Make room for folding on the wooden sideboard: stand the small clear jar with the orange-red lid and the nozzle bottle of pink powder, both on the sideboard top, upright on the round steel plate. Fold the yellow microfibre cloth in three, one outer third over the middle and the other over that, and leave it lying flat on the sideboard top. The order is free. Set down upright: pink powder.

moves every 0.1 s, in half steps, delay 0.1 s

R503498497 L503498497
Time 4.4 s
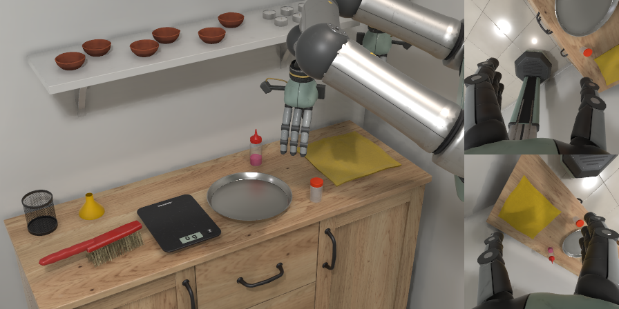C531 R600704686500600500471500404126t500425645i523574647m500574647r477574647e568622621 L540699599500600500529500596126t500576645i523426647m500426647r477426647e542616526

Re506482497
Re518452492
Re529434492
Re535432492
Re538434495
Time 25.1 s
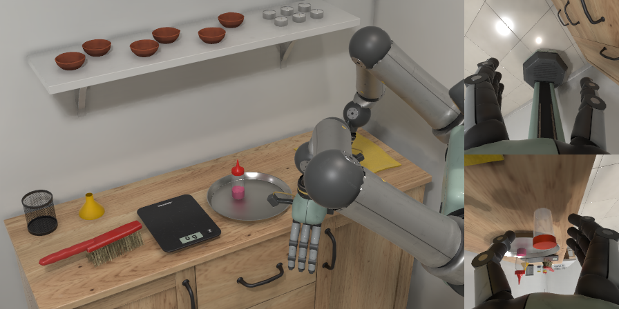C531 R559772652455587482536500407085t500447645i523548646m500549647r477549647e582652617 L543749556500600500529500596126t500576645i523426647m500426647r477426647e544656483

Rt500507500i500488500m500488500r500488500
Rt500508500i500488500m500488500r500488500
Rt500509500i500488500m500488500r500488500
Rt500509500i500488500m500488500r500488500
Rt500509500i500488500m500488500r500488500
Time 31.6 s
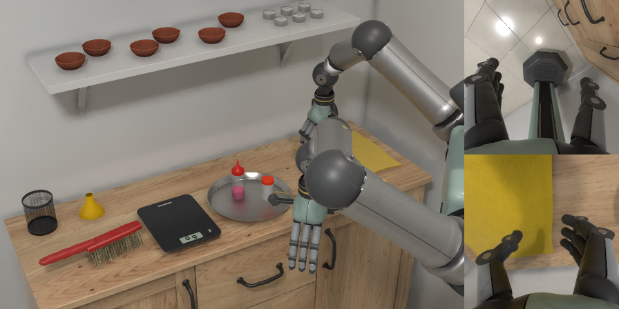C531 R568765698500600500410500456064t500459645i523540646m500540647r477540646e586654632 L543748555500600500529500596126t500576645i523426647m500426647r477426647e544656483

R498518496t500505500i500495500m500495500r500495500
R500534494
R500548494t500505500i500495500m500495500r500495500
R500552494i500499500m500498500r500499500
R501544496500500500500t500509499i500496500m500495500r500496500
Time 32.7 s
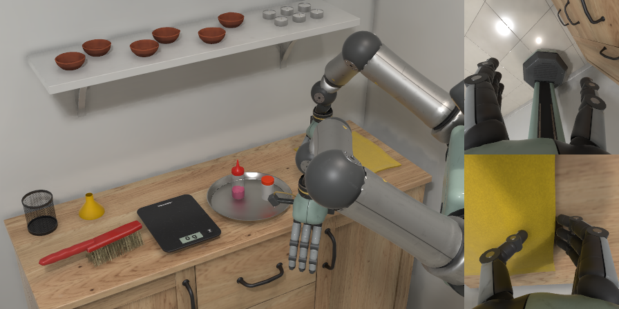C531 R567779697500600500410501456048t500467644i523533647m500533647r477533647e581662635 L543748555500600500529500596126t500576645i523426647m500426647r477426647e544656483

R506500500499500501500t500505501i500494500m500494500r500494500
R511500502t500508500i500491500m500491500r500491500
R514502502499502501500t500511500i500489500m500489500r500489500
R513502504t500511500i500488500m500489500r500488500
R511502502t500511500i500488500m500488500r500488500
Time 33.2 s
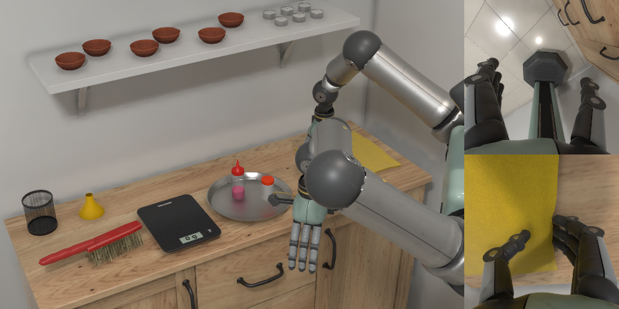C531 R569779698500600500410500456034t500474645i523525647m500525647r477525647e582662636 L543749555500600500529500596126t500576645i523426647m500426647r477426647e544656483

R513502501t500503500i500499500m500499500r500499500
R513502501t500510497i500494498m500495498r500495498
R511502502t500519492i500490496m500490496r500490496
R510500501t500523489i500485495m500486495r500485495
Rt500518491i500489496r500489496
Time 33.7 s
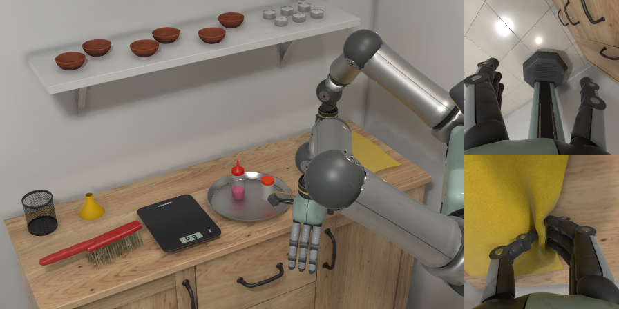C531 R571779699500600500410500457009t500487642i523513645m500514645r477513645e582662637 L543749555500600500529500596126t500576645i523426647m500426647r477426647e544656483

Rt500513494m500489497r500493498
Rt500510496i500497500
Rt500508497i500499501m500488497r500499501
Rt500506498i500500501m500489497
Rt500505499r500500501
R501494499t500502500i500501501m500491498r500501501
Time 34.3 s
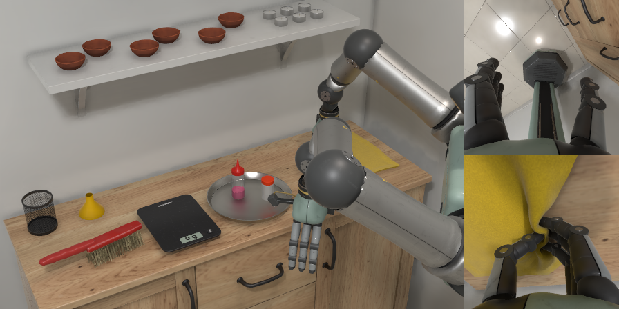C531 R572779699500600500410500457003t500495641i523504643m500515647r477504644e583662637 L543748555500600500529500596126t500576645i523426647m500426647r477426647e544656483

R506476503500500503500t500500501i500502502m500492498r500502501
R513460507497500506500t500499501i500503502r500502501
R523454511497500509500t500498501m500493498r500502501
R530466515496500510500t500497502i500502501m500494498r500502501
R537490516493500513500t500497502r500502501
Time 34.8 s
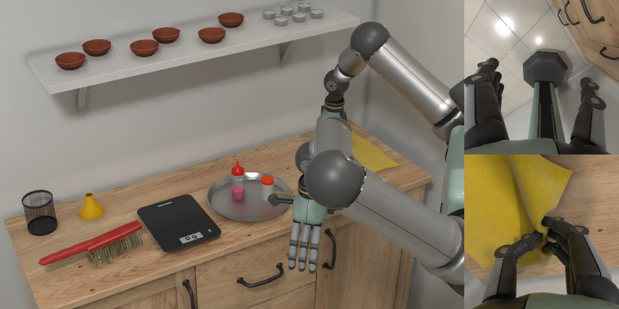C531 R575771701495600498410495457004t500492642i523507646m500514648r477507645e586657638 L543749555500600500529500596126t500576645i523426647m500426647r477426647e544656483

R537514516493500513500i500502501m500496499
R532526516496500510500t500498501
R524526512496500507500
R513514504
hold
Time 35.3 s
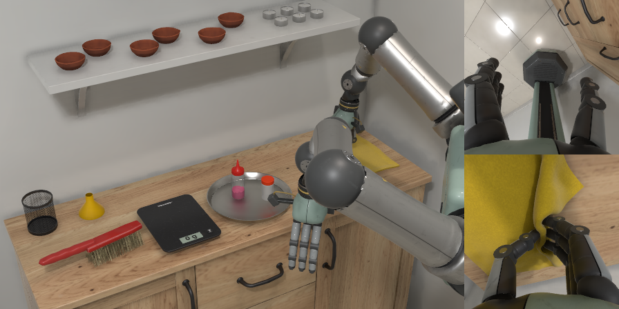C531 R583776706486599493411484457006t500489644i523509646m500512647r477508646e593658648 L543749556500600500529500596126t500576645i523426647m500426647r477426647e544656483

hold
hold
hold
R511498502t500498500i500502500m500499499r500502500
R521498506t500491501i500509501m500506500r500509501
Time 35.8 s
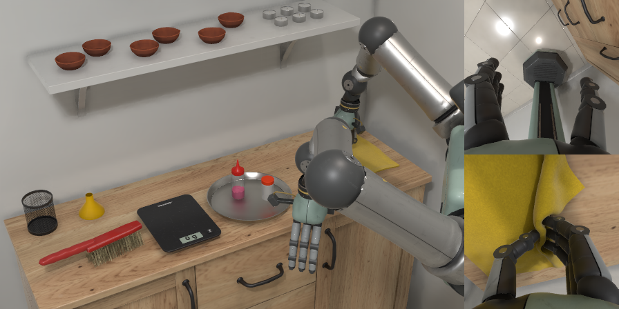C531 R583776706486599493411484457006t500489644i523509647m500512647r477508646e593658649 L543749556500600500529500596126t500576645i523426647m500426647r477426647e544656483

R526496508500498503500t500483501i500517500m500515500r500518501
R526494508t500480501i500520500m500517500r500517501
R524492506t500485500i500516500m500515500r500516500
R523488508499500501500
R524488509
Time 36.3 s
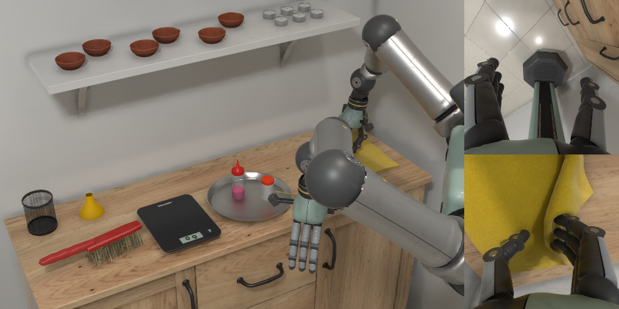C531 R590775708485599493412483456042t500469646i523529647m500529647r477528647e596658652 L543748556500600500529500596126t500576645i523426647m500426647r477426647e544656483

R526492510
R524494509
R524496509t500499500
R524496509
R526494508
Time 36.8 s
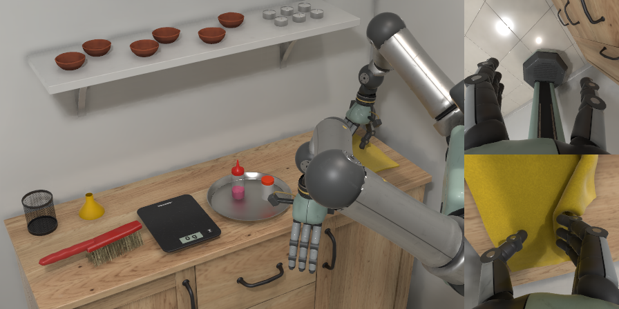C531 R596774711484598492412482456048t500467645i523532647m500532647r477532647e599658655 L543749556500600500529500596126t500576645i523426647m500426647r477426647e544656483

R523488505
R520484505
R516478504
R511476502
R507474501
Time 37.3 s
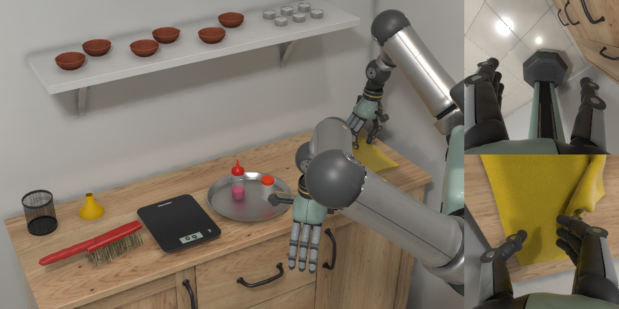C531 R601770713484598492412482456048t500467645i523532647m500532647r477532647e602656656 L543749556500600500529500596126t500576645i523426647m500426647r477426647e544656483

R503472500
R501480499
hold
hold
hold
R487500491501480499500t500504500i500496500m500496500r500496500
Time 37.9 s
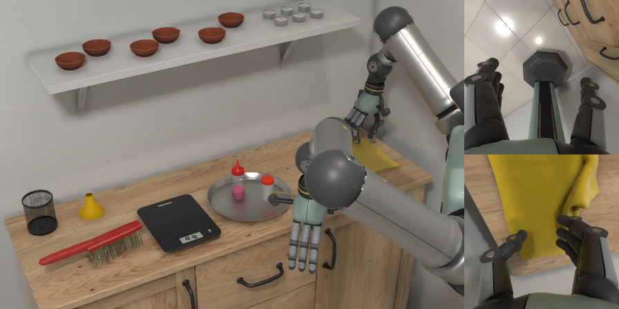C531 R602766714484598492412482456048t500467645i523532647m500532647r477532647e604654655 L543749556500600500529500596126t500576645i523426647m500426647r477426647e544656483

R473500483504458498500t500507500i500492500m500492500r500493500
R460500479507438496500t500511500i500489500m500489500r500490500
R451500476507424493500t500512500i500488500m500488500r500489500
R447500472507416493500t500503499i500498499m500497499r500498499
R447498472505416494500t500511496i500493498m500493498r500494498
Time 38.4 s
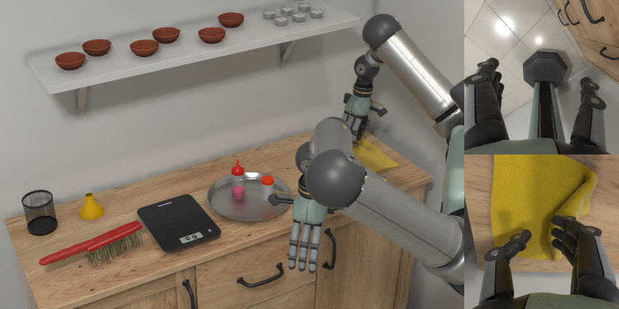C531 R593766710492599491438488422029t500476645i523522647m500522647r477523647e594658650 L543749555500600500529500596126t500576645i523426647m500426647r477426647e544656483

R447498472507414493500t500503500i500497500m500497500r500497500
R450498472507416493500t500503500i500496500m500496500
R448498473507416496500t500501502r500497501
R453504478507420496500t500506498i500497499m500496499r500497499
R474520484504444496500t500500501i500499500m500499500r500499500
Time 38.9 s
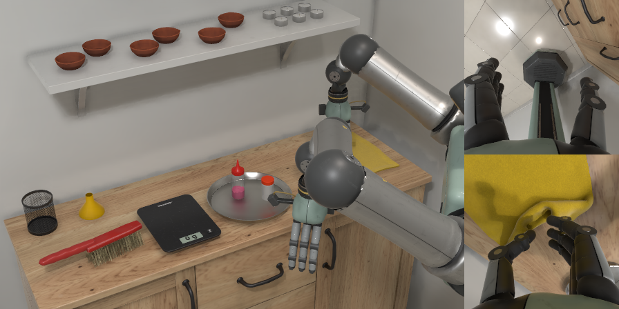C531 R579767703504600495514495401017t500481644i523517646m500516646r477518647e579666636 L543749556500600500529500596126t500576645i523426647m500426647r477426647e544656483

R493536493503466497500t500503499i500499500m500499500r500498500e480530492
R506538503501484499500t500498501i500501501m500501501r500500501
R510528504
R507514501m500501500
hold
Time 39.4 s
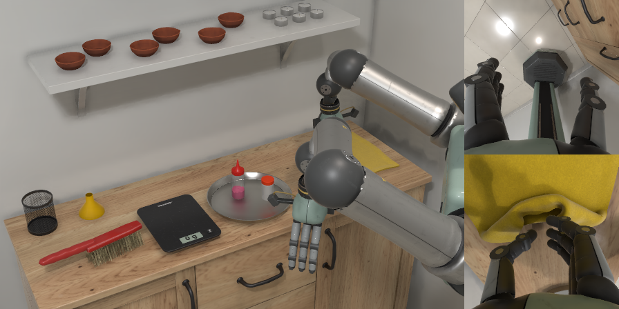C531 R576775702508600499542496410015t500483644i523516647m500515647r477516647e574673633 L543749556500600500529500596126t500576645i523426647m500426647r477426647e544656483

hold
hold
R510498501t500496500i500503500m500504500r500503500
R517498502t500493500i500507500m500507500r500507500
R519496504500498500500t500490500i500510500m500510500r500510500
R519494504t500489500i500511500m500511500r500511500
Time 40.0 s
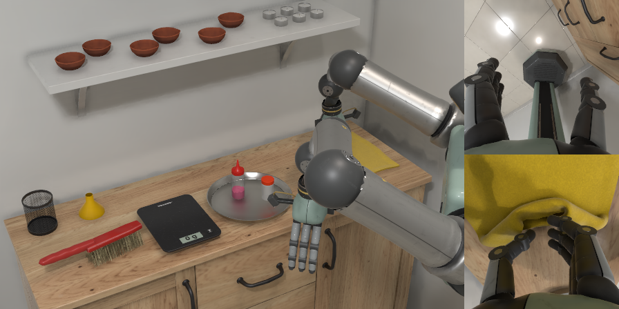C531 R578775703508600500542496409022t500480645i523519647m500519646r477519647e574673633 L543749555500600500529500596126t500576645i523426647m500426647r477426647e544656483

R517494502500498500500t500488500i500512500m500512500r500512500
R516494504500496500500t500488500i500512500m500512500r500512500
R517496505500494500500t500487500i500512500m500512500r500512500
R517496505t500487500i500512500m500512500r500512500
R517496505500496500500t500487500i500512500m500512500r500512500
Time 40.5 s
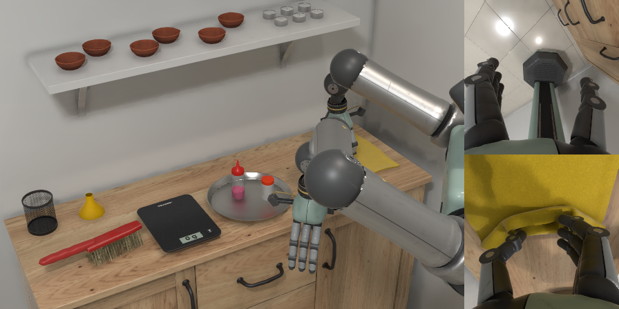C531 R582775704508600500545496411054t500464645i523536647m500536647r477536647e574673635 L543749555500600500529500596126t500576645i523426647m500426647r477426647e544656483

R519496504500494500500t500487500i500512500m500512500r500512500
R519496504500494500500t500487500i500512500m500512500r500512500
R517496505500496500500t500487500i500512500m500512500r500511500
R516496507500496500500t500487500i500512500m500512500r500511500
R516496507500496500500t500488500i500511499m500511500r500511499
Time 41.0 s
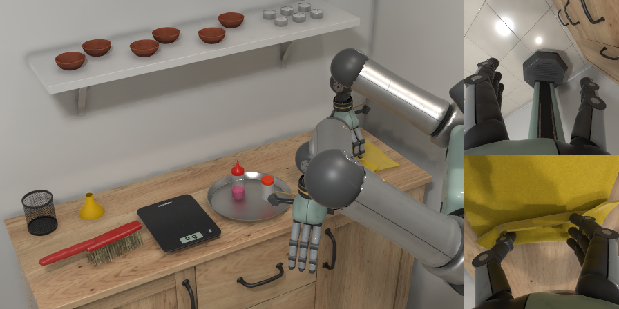C531 R587774706508600500549496413090t500446645i523554647m500554647r477554647e575674637 L543749555500600500529500596126t500576645i523426647m500426647r477426647e544656483

R516496507500494500500t500490500i500511499m500511500r500511499
R516496504500494500500t500491499
R516496504499494501500
R516496504499494501500
R517496505500494500500t500498500
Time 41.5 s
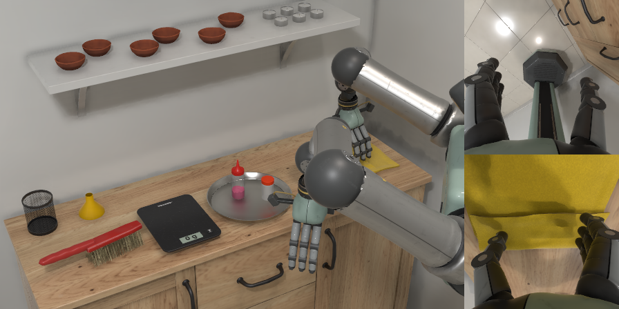C531 R591774708508600499554495416119t500432645i523568647m500568647r477567647e576674639 L543749555500600500529500596126t500576645i523426647m500426647r477426647e544656483

R519496504500494500500t500499500
R517494502500494500500
R516494504500492500500
R517496505500492500500
R516496507500494500500
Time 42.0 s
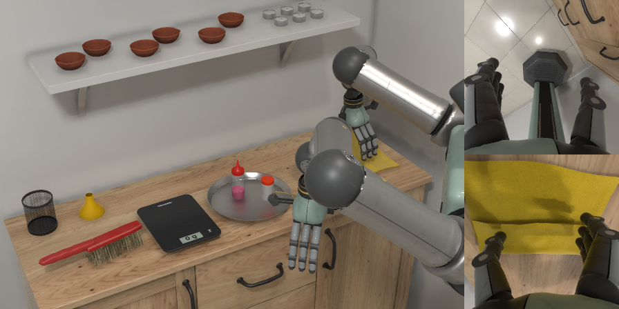C531 R595773710508600500559495419121t500430645i523568647m500568647r477567647e577674641 L543749556500600500529500596126t500576645i523426647m500426647r477426647e544656483

R513488504500492500500
R511480502500492500500
R507466501500492500500
R504458501500492500500
R503470500500494500500
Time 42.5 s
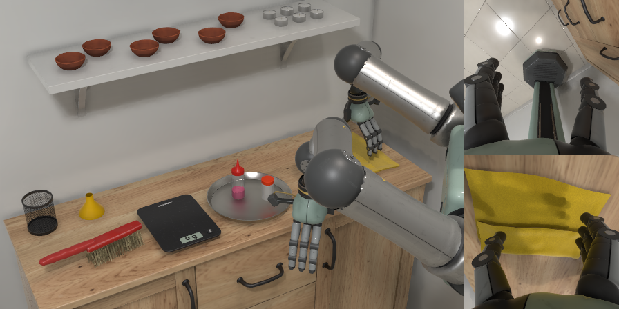C531 R598769711508600500565495424121t500430645i523568647m500568647r477567647e578673642 L543749556500600500529500596126t500576645i523426647m500426647r477426647e544656483

R501488499
hold
hold
R507498501499484501500t500502500i500498500m500499500r500498500
R513496504499466501500t500506500i500495500m500496500r500495500
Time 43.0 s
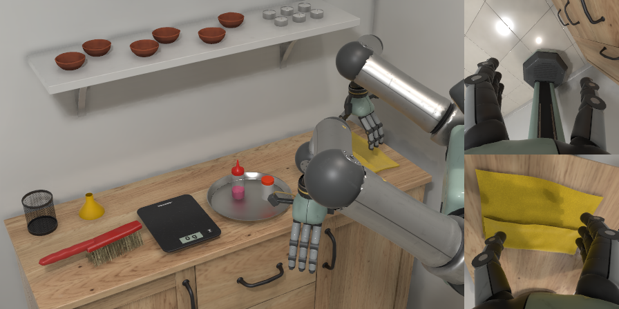C531 R598765712508600500567495426121t500430645i523568647m500568647r477567647e579671641 L543749556500600500529500596126t500576645i523426647m500426647r477426647e544656483

R520496508499450501500t500509500i500491500m500492500r500491500e505504510
R526498510499440504500t500511500i500490500m500490500r500490500e515492516
R530498512497434506500t500509500i500489500m500489500r500489500e515494519
R527496512497434503500t500507500i500489500m500490500r500489500e511502521
R527496512497434503500t500505500i500489500m500489500r500489500e516494521
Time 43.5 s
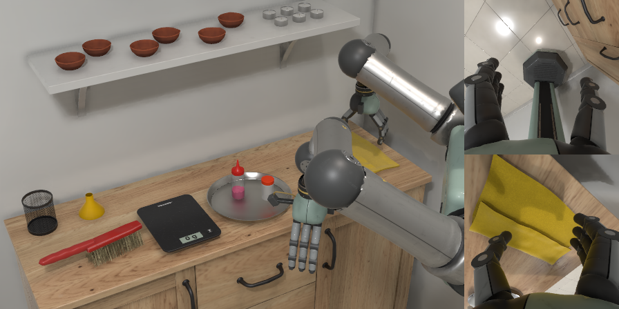C531 R603765714504600501594496465099t500441645i523556647m500557647r477556647e581671645 L543748556500600500529500596126t500576645i523426647m500426647r477426647e544656483

R526496513499432504500t500506500i500489500m500489500r500489500e518496522
R526498510499434504500t500507500i500490500m500489500r500490500e515502522
R526498510497436503500t500508500i500495500m500496500r500495500e519494521
R523496508499448501500t500509500i500496500m500496500r500496500e520492519
R517496505499462501500t500510500m500496500e512500514
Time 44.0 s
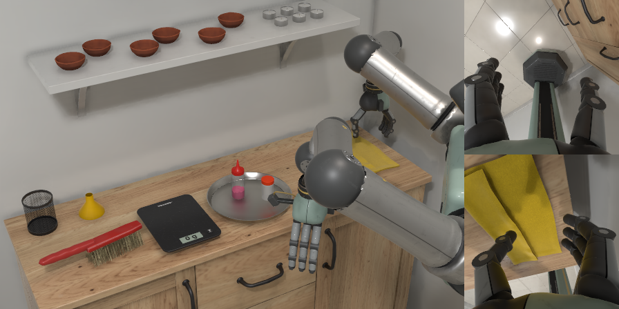C531 R610765718501600500597499526076t500449645i523541647m500543647r477541647e586670651 L543749556500600500529500596126t500576645i523426647m500426647r477426647e544656483

R510498501499478501500t500501500i500497500m500497500r500497500
R503498500t500509499i500493499m500493499r500493499
Rt500501500i500499500m500499500r500499500
Rt500501500m500499500
R501500496t500501500i500499500m500498500r500499500
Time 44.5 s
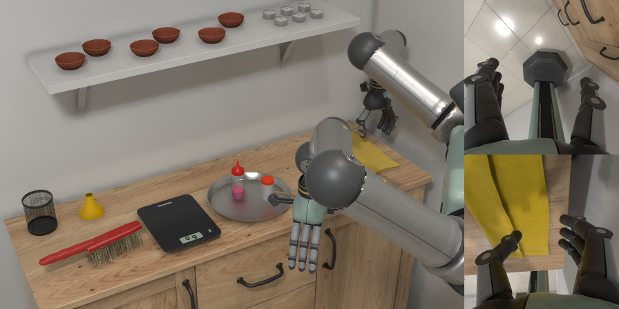C531 R612765719500600499590500543062t500458645i523537646m500538647r477536646e588670653 L543749556500600500529500596126t500576645i523426647m500426647r477426647e544656483

R500516497501500501500t500505500i500496500m500495500r500496500
R497534497
R496548499t500505500 L501500499
R496554496501500499500t500501500i500499500m500499500r500499500
R497542494503500500500t500505499i500497500m500497499r500497500
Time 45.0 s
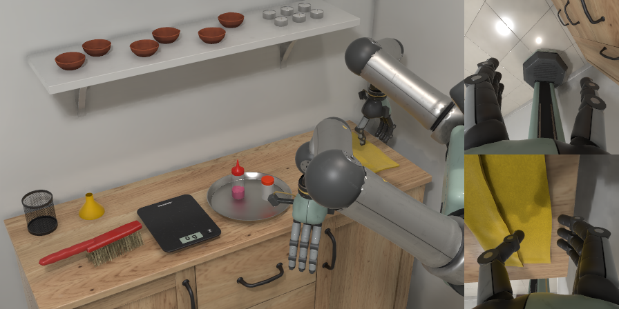C531 R611774719500600500590500543054t500462645i523534646m500533647r477533646e586674655 L543749556500600500529500596126t500576645i523426647m500426647r477426647e544656483

R497526494t500502500i500499500m500499500r500499500
R498510496m500499500
Rt500501500m500501500r500501500
R501502499
hold
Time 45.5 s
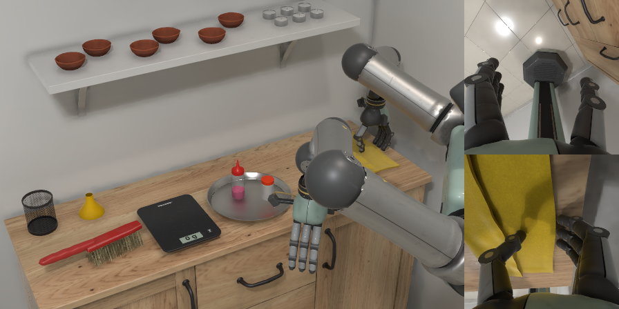C531 R611779719500600501590500543050t500465645i523533646m500532647r477532646e585678655 L543749555500600500529500596126t500576645i523426647m500426647r477426647e544656483

Rt500502500i500498500m500498500r500498500
R496500496t500505500i500495500m500495500r500495500
R493500493499500499500t500508500i500492500m500491500r500491500
R490500493t500510500i500489500m500489500r500489500
R490500493t500511500i500488500m500488500r500488500
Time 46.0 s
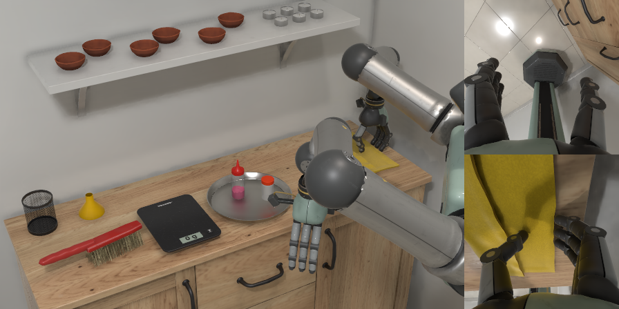C531 R609779718499600500590501543039t500470644i523527647m500527646r477527647e585678655 L543749556500600500529500596126t500576645i523426647m500426647r477426647e544656483

R491500492t500511500i500488500m500488500r500488500
R493500493t500511501i500490500m500490500r500490500
R493500493t500510501i500495500m500495500r500495500
R493502493t500504500i500496500m500496500r500496500
R496502496t500505500m500498500
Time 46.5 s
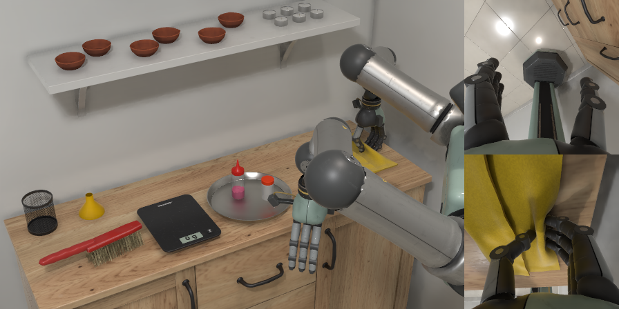C531 R606778717499600500590501543012t500483645i523513647m500513647r477513647e583678653 L543749555500600500529500596126t500576645i523426647m500426647r477426647e544656483

Rt500508497i500495498m500495498r500495498
Rt500514494i500492497m500492497r500492497
Rt500514494i500492497m500492497r500492497
Rt500508496i500496499m500494498r500496499
Rt500506498i500499500m500495499r500499500
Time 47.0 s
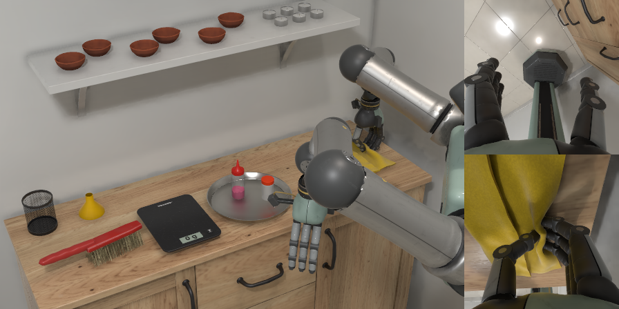C531 R606779717500600500590500543004t500490643i523506644m500511646r477505644e583678652 L543749556500600500529500596126t500576645i523426647m500426647r477426647e544656483

Rt500503499i500501501m500495499r500501501
Rt500502500i500502501m500496499r500502501
R500494497501500499500t500500501i500503501r500503501
R496478493501500496500t500499500m500497499
R490464490501500496500t500499501i500502501r500502501
R480462484503500494500
R470470480504500493500t500499501
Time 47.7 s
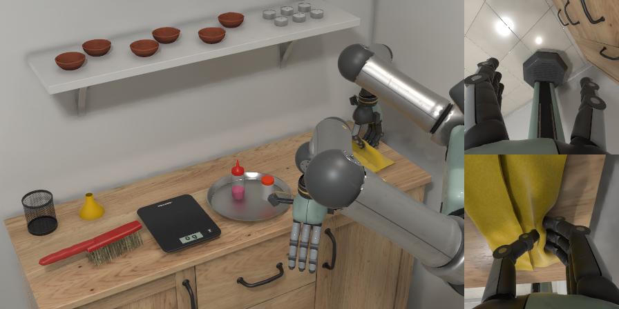C531 R604774716502600501590498543006t500488644i523509646m500511647r477508646e581676649 L543749556500600500529500596126t500576645i523426647m500426647r477426647e544656483

R463486479505500491500
R461502480504500490500m500498500
R464514480504498490500
R471514484504498493500
R487506491
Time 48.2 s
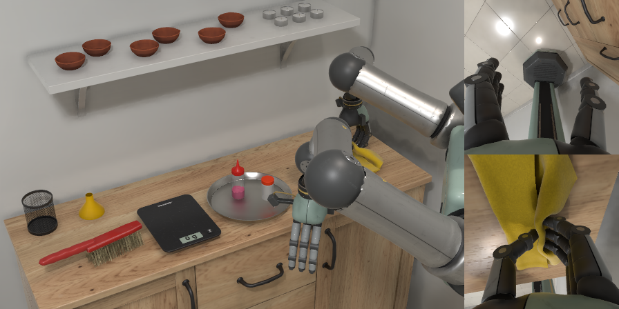C531 R594774711511599505589488544006t500487645i523509646m500511647r477509646e574677638 L543749556500600500529500596126t500576645i523426647m500426647r477426647e544656483

hold
R501498499
hold
R496498496t500499500
R484492488499502504500t500495500i500505501m500503500r500505501
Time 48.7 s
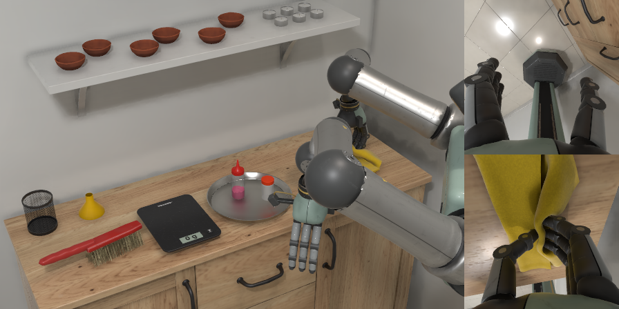C531 R593774710512599505589487544006t500487645i523509646m500511647r477509646e573678636 L543749556500600500529500596126t500576645i523426647m500426647r477426647e544656483

R471488481497502509500t500490500i500512501m500510500r500512501
R465488479496500510500t500488500i500515500m500514499r500515500
R464494480496500510500t500490500r500512500
R464500483495502511500m500507500
R467502483495500511500
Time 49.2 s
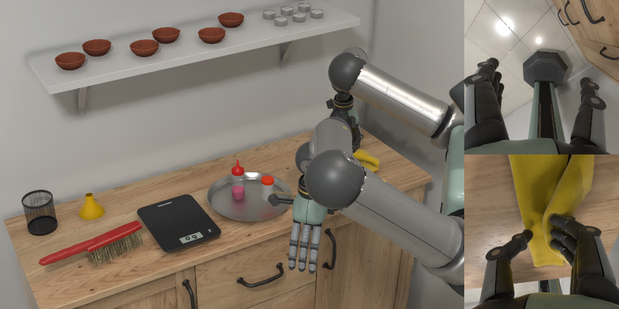C531 R584773706504600502590495543030t500475645i523523646m500523646r477523647e573675634 L543749555500600500529500596126t500576645i523426647m500426647r477426647e544656483

R474486487e506484497
R481468488e507476490
R491458492
R500462494
R503478497
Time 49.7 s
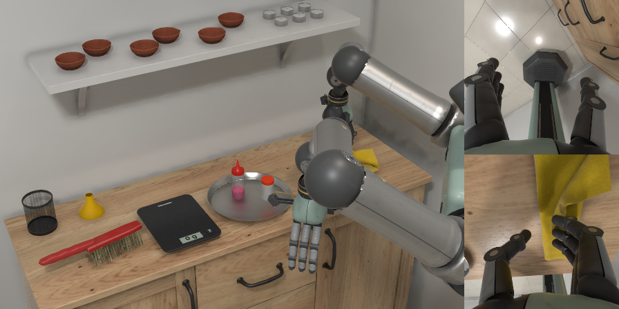C531 R579767703500600501590500543034t500473645i523525646m500525647r477525647e575670632 L543749555500600500529500596126t500576645i523426647m500426647r477426647e544656483

R501492499
hold
hold
hold
hold
Re509490505
